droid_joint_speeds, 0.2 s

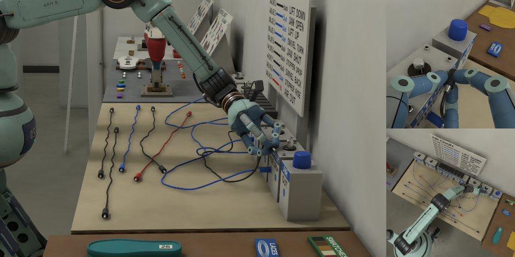R joints 14 61 71 76 -46 67, 674 -362 900, 40 -83 -38, -90 -29 -32, 9, tips 0 -13 145, 12 6 146, -9 7 145. Torso joints 280. Base. Camera 401 -1763 1344, 7 96 -28, 100 -6 2

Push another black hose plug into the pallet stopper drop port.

[0.06, -0.12, 0.32, -0.47, 0.01, 0.25, 1.00, 0.000, 0.000, 0.000, 0.000, 0.000, 0.000, 0.000, 0.000, 0.000, 0.000, 0.000, 0.000, 0.00]
